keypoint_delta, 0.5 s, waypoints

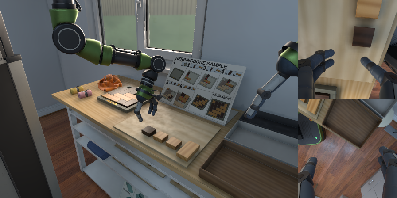R 296 195 344, 0 100 0, 100 0 -6, 126, tips 0 -75 146, 12 74 147, -12 74 147. L -15 418 729, 3 100 5, -65 6 -75, 55, tips 0 37 145, 12 -35 146, -12 -35 147. Base. Camera 1269, 0 42 91, 100 1 0

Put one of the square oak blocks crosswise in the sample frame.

R500500500 L560505412495499489501503496t500499500i500500500 B500500500
